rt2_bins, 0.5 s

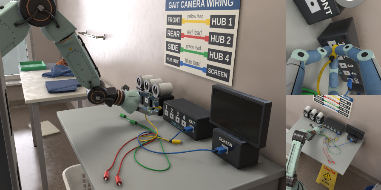R 691 82 64, 92 -11 -37, 14 -80 59, 9, tips 0 -11 145, 11 6 144, -11 7 145. Base. Camera 166 -791 427, 45 84 -29, 88 -47 0

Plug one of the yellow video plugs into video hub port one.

0 133 120 112 155 126 131 255 128 128 128 128 128 128 128 129 128 128 128 128
